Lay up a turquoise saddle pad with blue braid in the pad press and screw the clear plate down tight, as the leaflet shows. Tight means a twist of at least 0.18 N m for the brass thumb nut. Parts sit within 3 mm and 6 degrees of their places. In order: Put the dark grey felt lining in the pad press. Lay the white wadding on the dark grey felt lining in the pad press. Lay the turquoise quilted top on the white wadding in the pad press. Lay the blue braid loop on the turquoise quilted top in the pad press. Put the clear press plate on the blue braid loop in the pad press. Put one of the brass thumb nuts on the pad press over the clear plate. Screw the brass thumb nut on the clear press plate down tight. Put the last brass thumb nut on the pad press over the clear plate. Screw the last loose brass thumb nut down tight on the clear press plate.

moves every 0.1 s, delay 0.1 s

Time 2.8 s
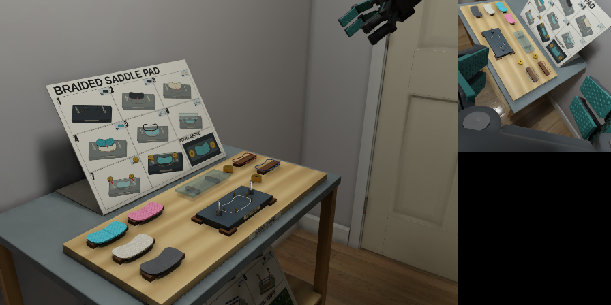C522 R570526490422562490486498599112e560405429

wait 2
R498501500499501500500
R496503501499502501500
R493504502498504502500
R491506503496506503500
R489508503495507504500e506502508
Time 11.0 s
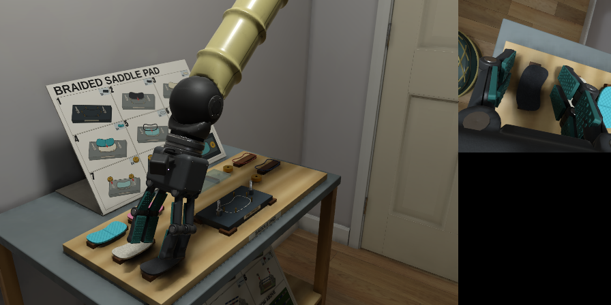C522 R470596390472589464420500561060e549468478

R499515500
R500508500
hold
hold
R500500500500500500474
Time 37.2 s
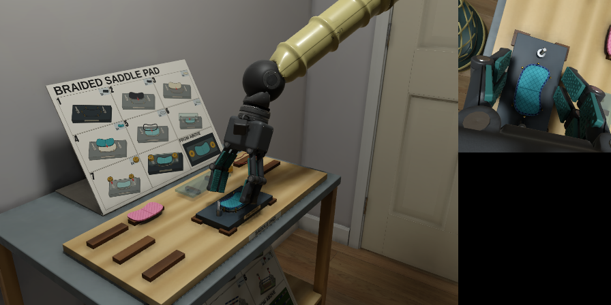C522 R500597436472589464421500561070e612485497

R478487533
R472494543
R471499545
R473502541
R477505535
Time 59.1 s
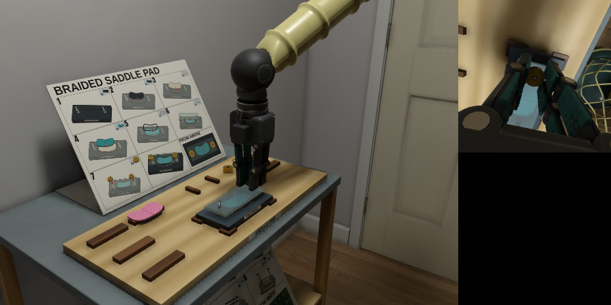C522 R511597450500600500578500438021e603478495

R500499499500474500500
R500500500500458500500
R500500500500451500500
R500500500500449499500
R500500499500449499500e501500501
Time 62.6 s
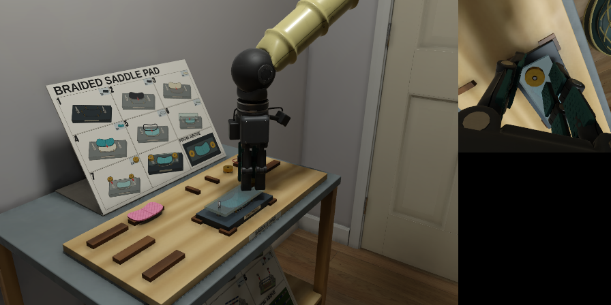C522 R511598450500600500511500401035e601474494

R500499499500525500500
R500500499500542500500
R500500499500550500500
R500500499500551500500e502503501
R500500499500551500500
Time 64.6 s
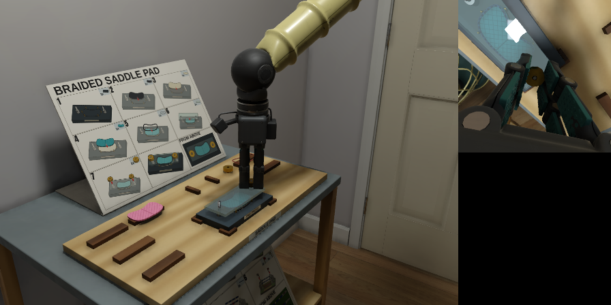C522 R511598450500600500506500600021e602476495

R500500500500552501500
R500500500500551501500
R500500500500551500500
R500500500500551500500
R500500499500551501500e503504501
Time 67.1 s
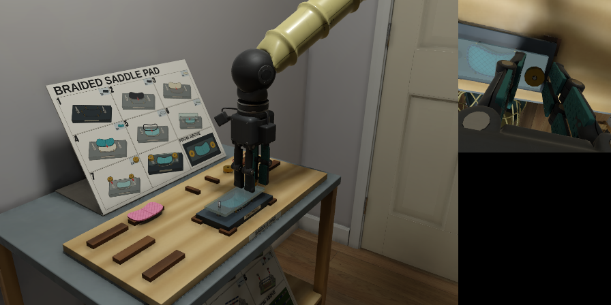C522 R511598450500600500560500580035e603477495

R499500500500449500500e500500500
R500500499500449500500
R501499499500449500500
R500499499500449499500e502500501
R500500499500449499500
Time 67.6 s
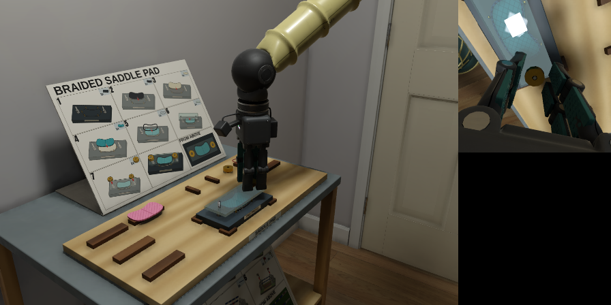C522 R511598450500600500470500595035e602476494

R500500500500450500500
R499499500500449500500
R500499499500449499500
R500500499500449499500
R500500500500449500500e501501500
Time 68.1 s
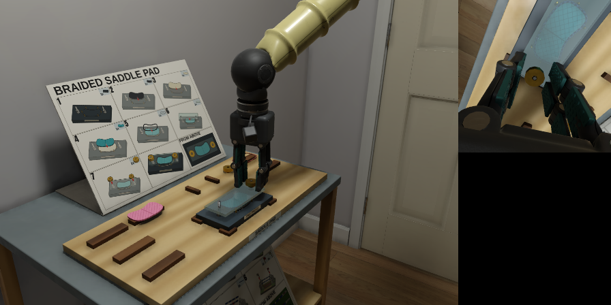C522 R511598450500600500405500531035e601475494

R500500500500449500500
R500500500500449499500
R500499499500449499500
R500499499500449500500
R500500499500449500500e502501501
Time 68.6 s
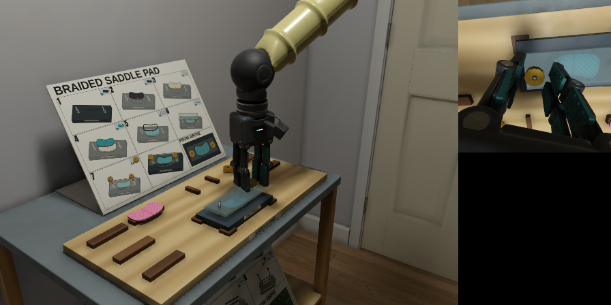C522 R511598450500600500420500440035e601474494

R500500500500450500500
R500500500501449500500
R500499499501449500500
R500499499500458499500
R500499500500478499500
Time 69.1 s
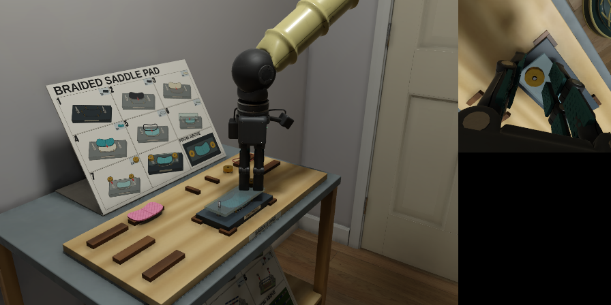C522 R511598450500600500500500400035e601474494

R499500500
hold
hold
R500499499500504500465
R500500499500510500500
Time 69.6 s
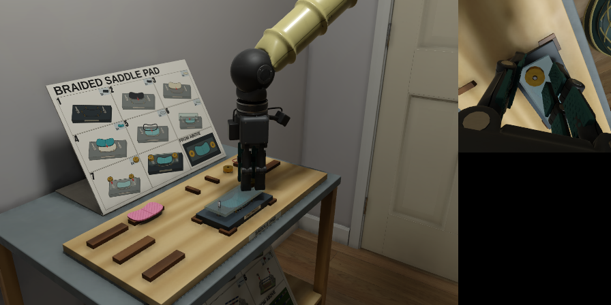C522 R511598450500600500511500401034e600473494

R500500500500526501500e503504501
R500500500500542501500
R500500500500550500500
R500500499500551500500e501503501
R500500499500551501500
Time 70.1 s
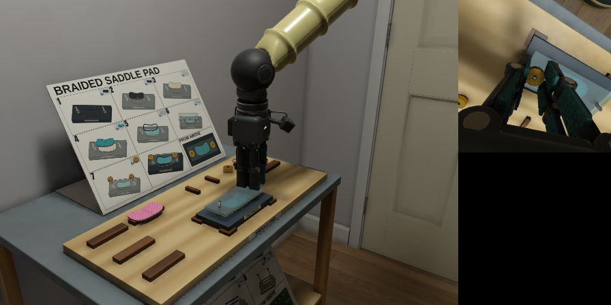C522 R511598450500600500449500414021e600474494

R500500499500551501500
R500500499500551500500
R500500499500551500500
R500500499500551501500
R500500499500551501500e502503501
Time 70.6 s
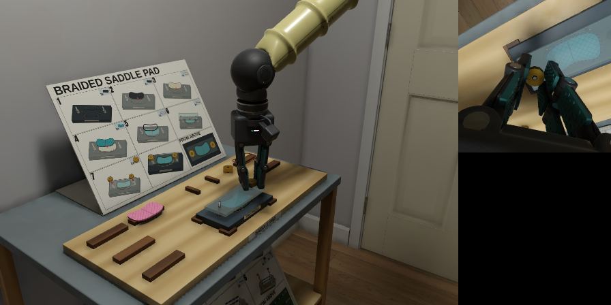C522 R511598450500600501400500492021e601474494

R500500499500551501500
R500500499500551501500
R500500499500551501500
R500500500500551501500e503505501
R500500500500551501500
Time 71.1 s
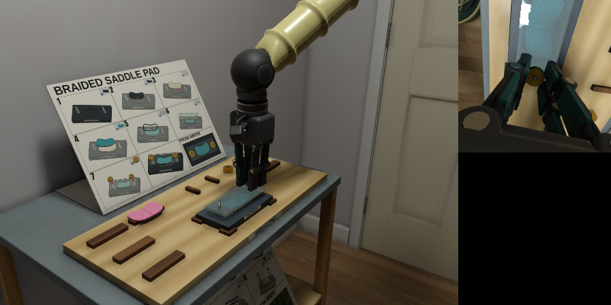C522 R511598450500600500435500576021e601475494

R500500500500551501500
R500500499500551501500
R499500499500552501500
R499500500500551500500e501503501
R500500500500551500500
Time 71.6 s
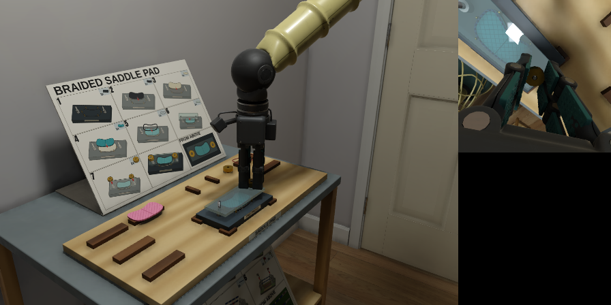C522 R511598450500600500525500597021e602476495

R500500500500551501500
R500500500501551501500
R500500500501551500500e500503501
R500500500500551500500
R500500500500552500500
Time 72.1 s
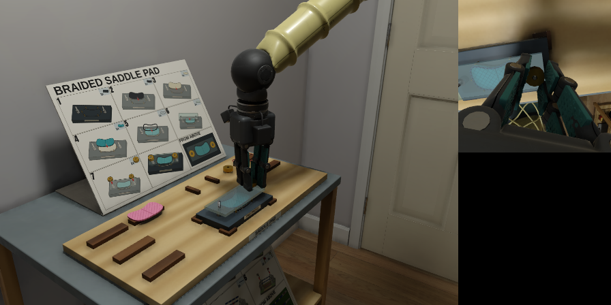C522 R511598450500600500593500536021e603477495

R500500500500551501500
R500500500500551501500
R500500500500551500500
R500500500500541500500
R500500500501522500500e501503501
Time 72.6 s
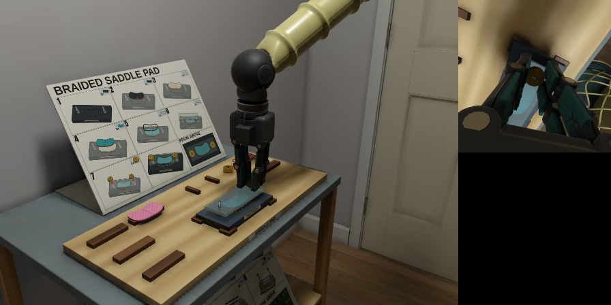C522 R511598450500600500585500447021e603478495

hold
hold
R500500500500496500515
R500500500500490500514
R500500499500473500500
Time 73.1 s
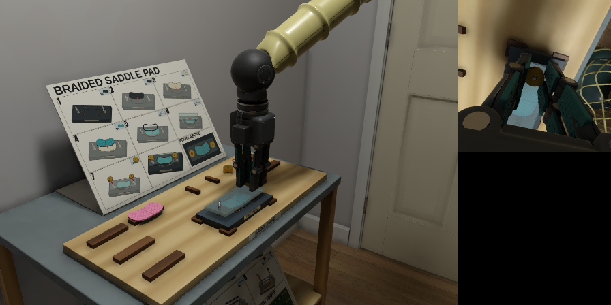C522 R511598450500600500580500440029e603479495

R499499499500457500500
R499499499500449500500
R500499499501448500500
R501500500501448499500
R500500500500448499500e499500500
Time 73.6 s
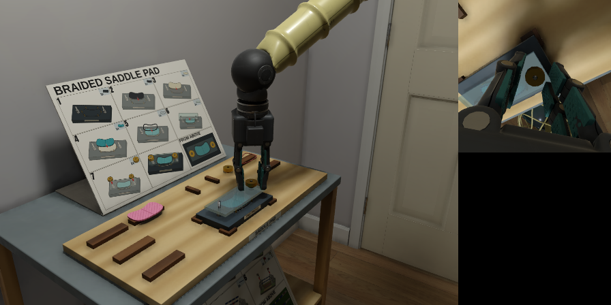C522 R511598450500600500599500517035e603477495

R499500500500448499500
R500500499500448500500
R501500499500448500500
R500499499500448500500
R499499500500448499500e499500500
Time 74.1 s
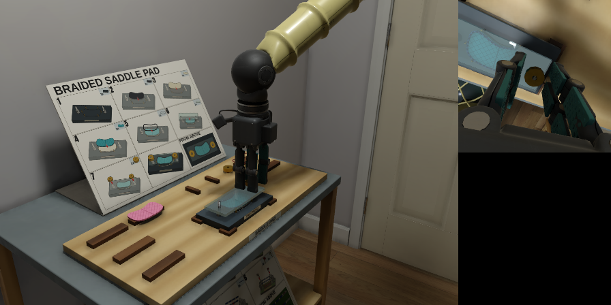C522 R511598450500600500541500591035e602476495

R499499500500448499500
R500500499500448500500
R500500499500448500500
R500499499500448499500
R500499500500448499500
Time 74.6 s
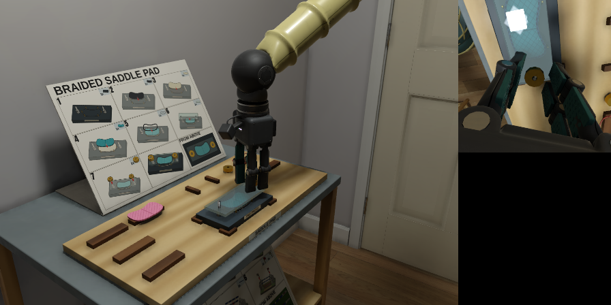C522 R511598450500600500448500586035e602476494

R500500500500448500500e501501500
R500500499500448500500
R501500499500448499500
R500499499500448499500
R500499500500449500500e501501500
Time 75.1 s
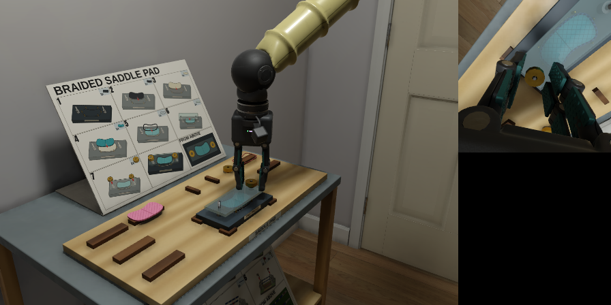C522 R511598450500600500401500515035e601475494

R500499500500448500500
R500500500500448499500
R499500499500451499500
R499500499500470500500
hold
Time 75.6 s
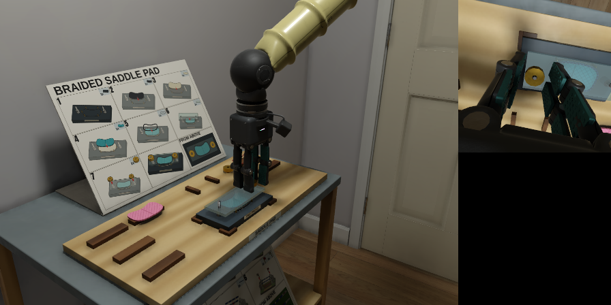C522 R511598450500600500430500429035e600474494

R501499500500498500500
hold
R500500499
R500500499
hold
hold
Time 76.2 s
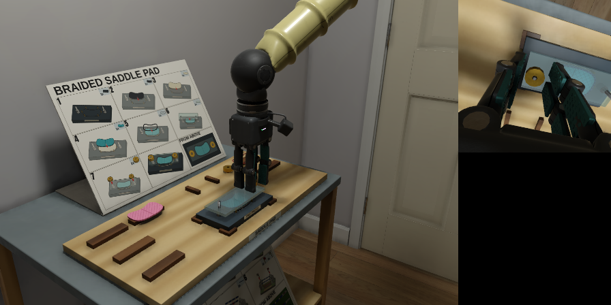C522 R511598450500600500438500422035e600474494

hold
hold
R500500500501500500465
hold
hold
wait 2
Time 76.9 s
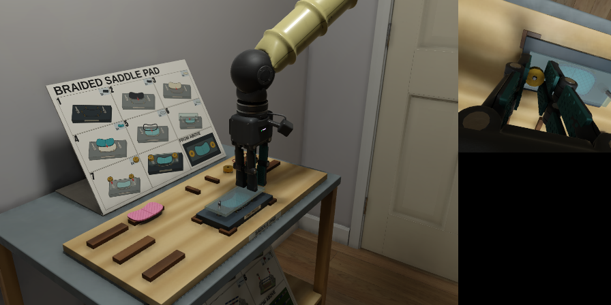C522 R511598450500600501438501422021e600473494

hold
R500499499500512500500e505504502
R500499499500532501500
R501499500500546501500
R500499500500551501500
R500499499500551501500
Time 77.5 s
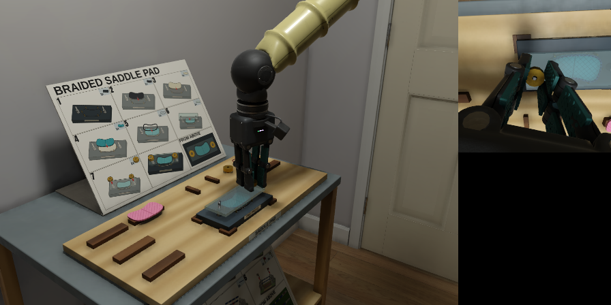C522 R511598450500600501412500453020e601475494

R500499499500551501500
R500499499500551501500
R500499499500552501500e503503501
R500499499500552501500
R500499500500551501500
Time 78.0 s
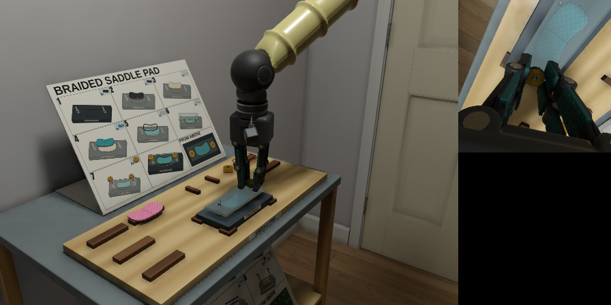C522 R511598450500600500411500545020e601475494

R500499500500551501500
R500499499500551501500e504504501
R500499499501552501500
R500499500501551501500
R500499500500551501500
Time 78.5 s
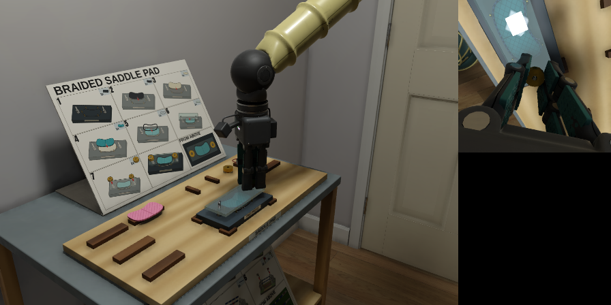C522 R511598450500600500475500597020e602476495

R500499500500551501500e503504501
R500499500500552501500
R500499500500552500500
R500499500500552500500
R500499500501552500500e504504502
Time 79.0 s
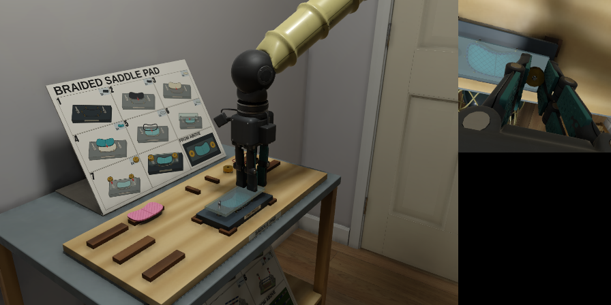C522 R511598450500600500572500570020e602477495

R500499500501551500500
R500499500500552501500
R500499500500552501500
R500498499500543500500
R500498499501524500500
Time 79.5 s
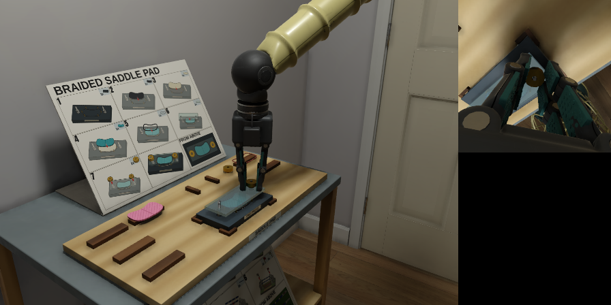C522 R511598450500600500600500491021e603479495

hold
R500498500500502500500
hold
hold
R500498500500497500514
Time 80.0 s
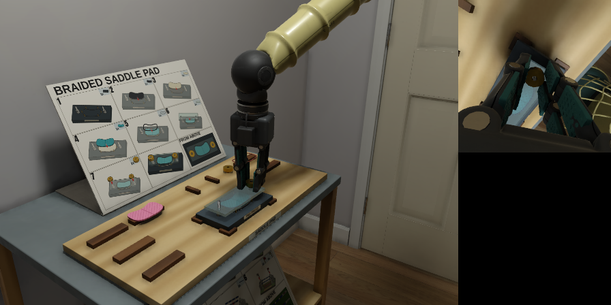C522 R511598450500600500593500462022e603478495

R500498500500491500513
R501498499500475500500
R501499499500460500500
R500500499501453499500
R500500500501455499500e498500500
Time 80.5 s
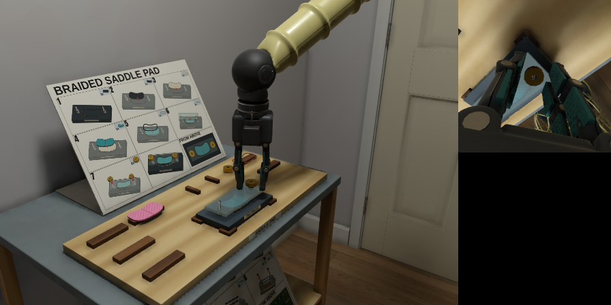C522 R511598450500600500600500496035e603478495

R500500499500471500500
hold
R500500500500498500500
hold
hold
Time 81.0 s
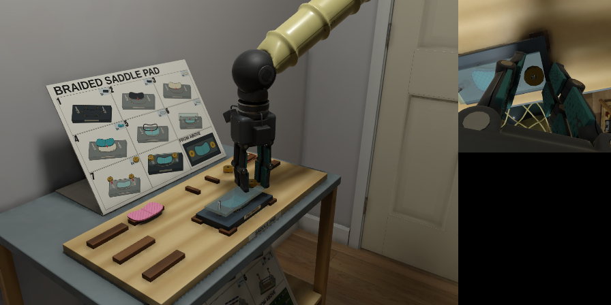C522 R511598450500600500592500539035e603478495

R500499499500501500465
hold
hold
hold
R500500500500503500500
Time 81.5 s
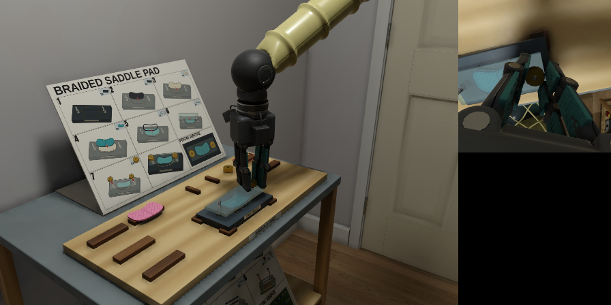C522 R511598450500600500592500538023e603478495

R500500500500521500500
R501500500500541500500
R501500500500551500500
R501500500500549500500
R501500500500531500500
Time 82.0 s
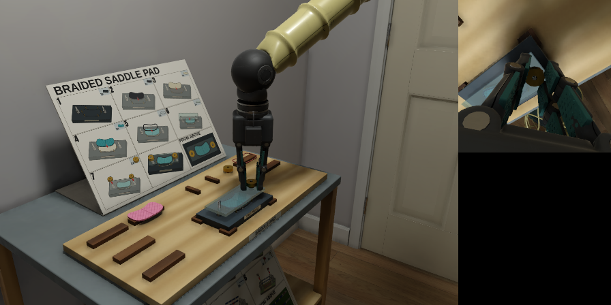C522 R511598450500600500599500490022e603478495

R500500500501513500500
hold
hold
R501500500500497500514
R501500500500490500512
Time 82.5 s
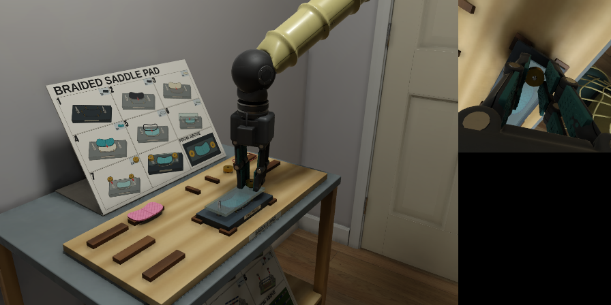C522 R511598450500600500593501462023e603478495

R500500499500474499500
R499499499500460499500e499500500
R500499499500453500500
R501500500500455500500
R500499500500471500500
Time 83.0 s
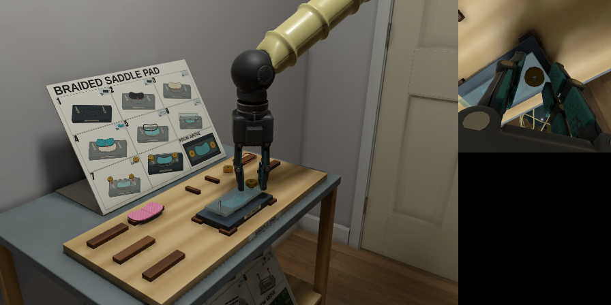C522 R511598450500600500600500505035e603478495

hold
R500500499500498500500
hold
hold
R499499499500501500465
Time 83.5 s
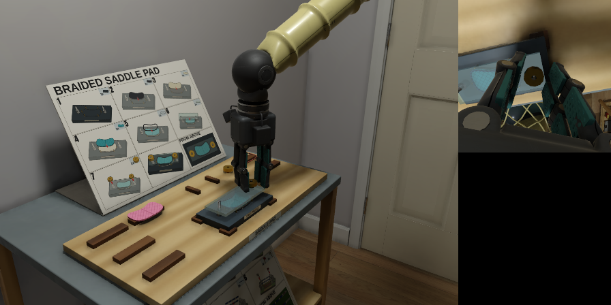C522 R511598450500600500592500540035e603478495

hold
hold
hold
R501500500500503500500
R501500500500521500500
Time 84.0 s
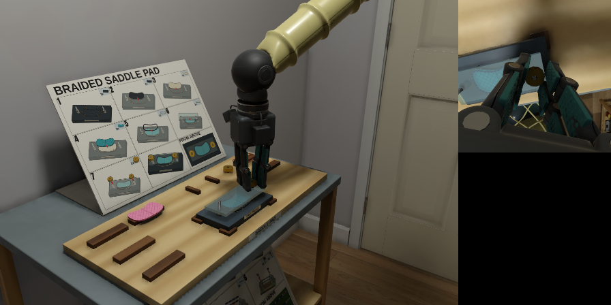C522 R511598450500600500592500539023e603478495

R501500500500541500500
R501500500500550500500
R501500500500549500500e502503501
R501500500500532500500
R501500500501513500500
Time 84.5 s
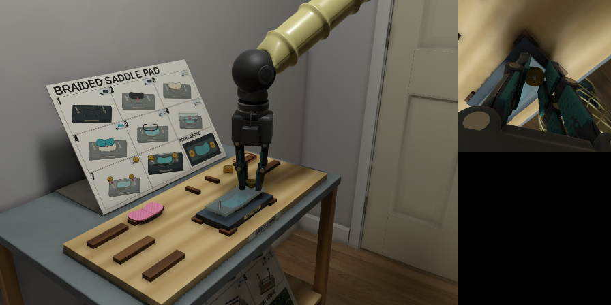C522 R511598450499600500597501474023e604478495

hold
hold
R501500500500498499514
R501500500500491499512
R501500500500475499500
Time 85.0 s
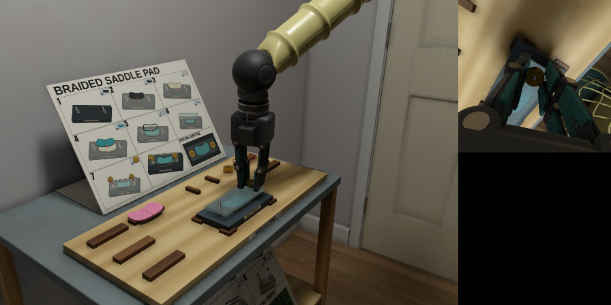C522 R511598450499600500594501465023e604478495

R500499499500460500500
R500499499500453500500e501500500
R500499500500455499500
R500500500500471499500
hold
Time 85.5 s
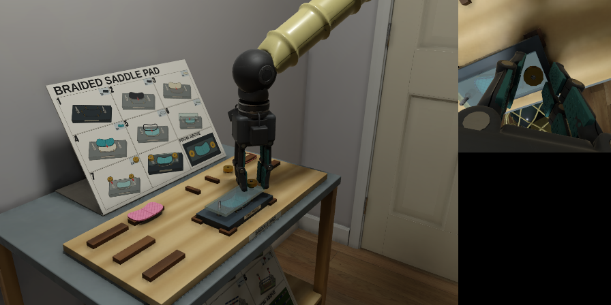C522 R511598451500600500595500531035e603478495

hold
hold
R500499499500500500465
hold
hold
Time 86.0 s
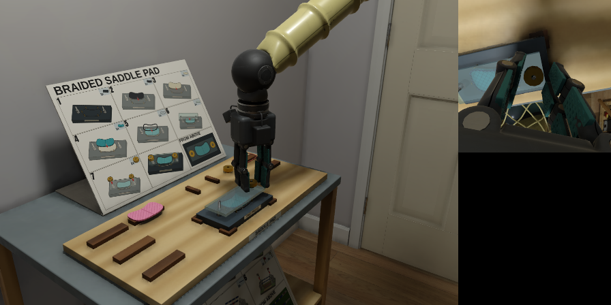C522 R511598450500600500592500540034e603477495

R501500500
hold
hold
R501500500500507500500
R501500500500521500500
R501500500500530500500
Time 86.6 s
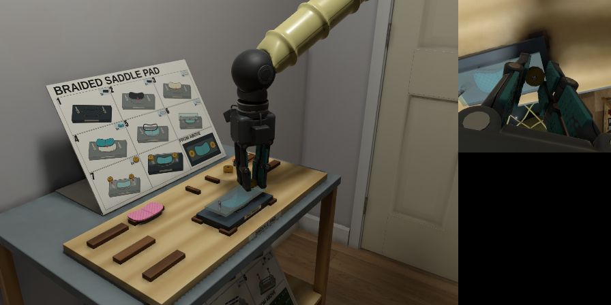C522 R511598450500600500593500536023e603477495

R501500500501533500500
R501500500501527500500e501503501
R501500500500514500500
hold
hold
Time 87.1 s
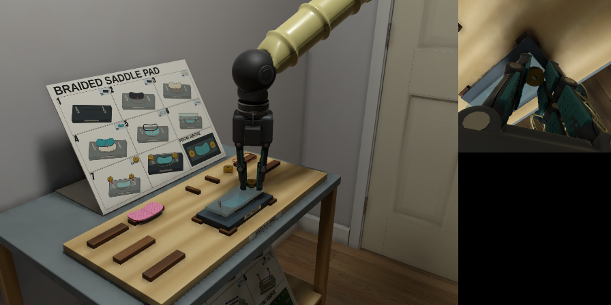C522 R511598450499600500600501492021e604478495

R501500500500501499531
hold
hold
hold
R499498499
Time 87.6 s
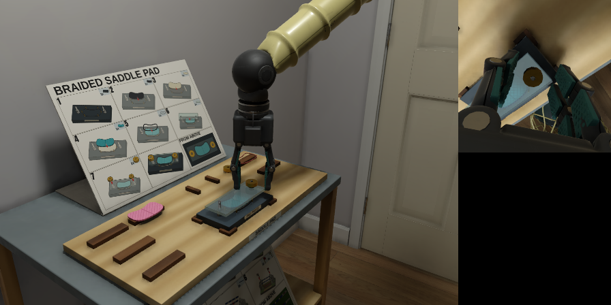C522 R511598451500600500600500491052e604479495

R499491500
R499484502501497500500
R497483510500482500500
R494486518500466500500
R491493526500460500500
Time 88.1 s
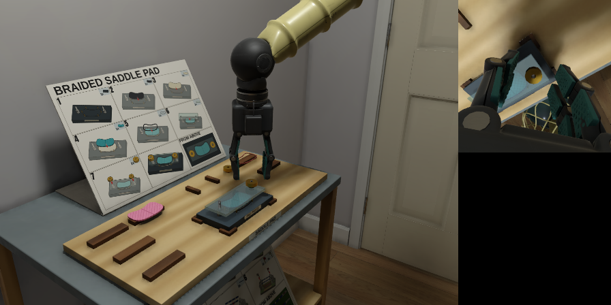C522 R510592454500600500600500510052e606477495

R490497530500459500500
R489499532500458499500
R489499532501458500500e500505501
R488499532501457500500e499505501
R489500533500456500500e498505501
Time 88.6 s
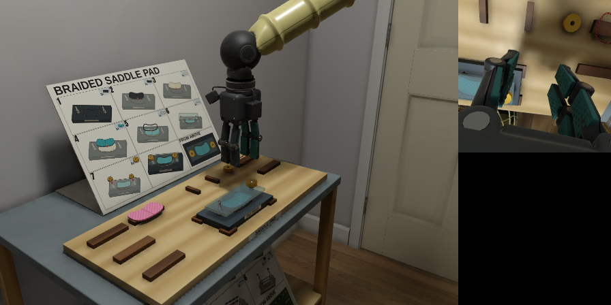C522 R505591470500600500564500576052e608478495

R489501532500457500500e497505501
R490501530501457500500e496505501
R491504526501456500500
R493510519500456500500
R495514511500456500500
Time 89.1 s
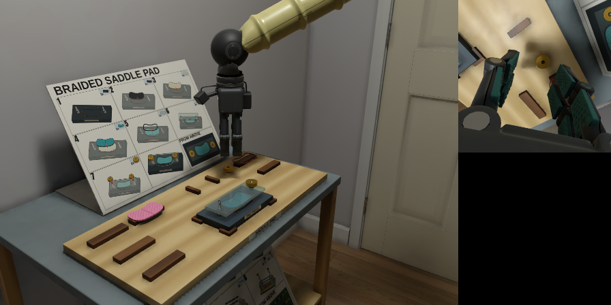C522 R499593486500600500489500599052e606481496

R498515505501454500500
R500511501501463500500
R500505499500481500500
hold
hold
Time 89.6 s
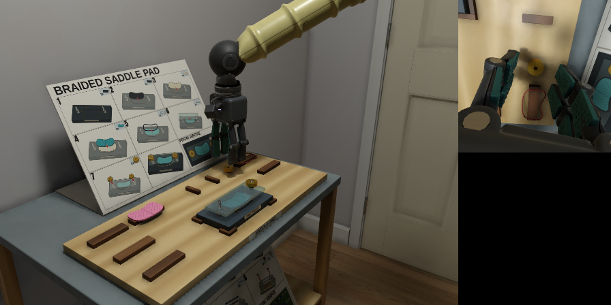C522 R498598488500600500435500576052e603483496

hold
R500505499500500500488
R500511500
R500515500
R500515500
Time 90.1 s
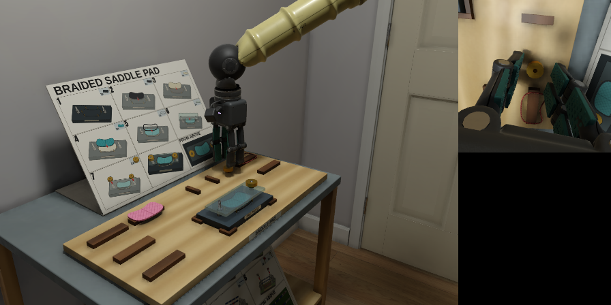C522 R498601489500600500435500576040e602484496

R500512500
R500508500
R500505499
hold
hold
